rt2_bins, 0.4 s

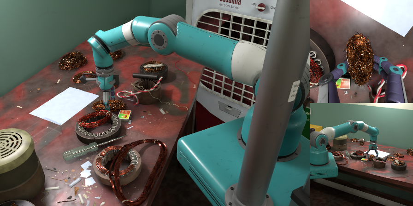R 538 260 16, 0 0 -100, 90 -43 0, 47, tips 0 -32 122, 10 30 123, -10 30 123. Camera -303 475 580, 76 -36 -55, -43 -90 -1

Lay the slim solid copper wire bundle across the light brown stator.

0 128 128 143 128 128 128 184 128 141 125 128 118 126 128 118 126
